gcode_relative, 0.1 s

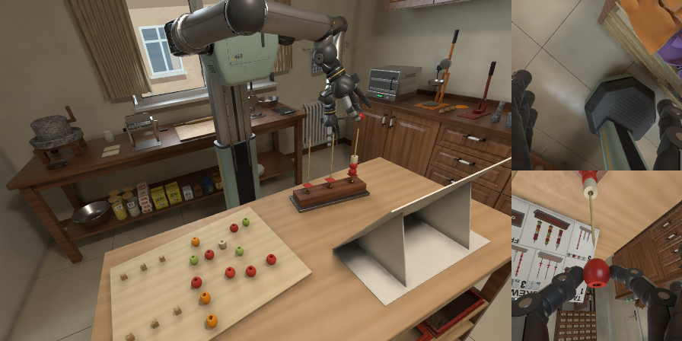R 532 171 1157, 49 24 -84, -43 90 0, 24, tips 0 -22 145, 23 86 140, 0 20 146, -23 87 141. L 207 441 885, 17 2 -99, 49 -87 7, 126, tips 0 76 145, 23 -74 147, 0 -74 147, -23 -74 147. Base. Camera 1011 -546 1431, -75 44 -50, 55 83 -9

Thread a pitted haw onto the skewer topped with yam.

T1 G91 G1 X0.3 Y-0.2 Z-2.0 A0.0 B0.0 C0.0 S8.6
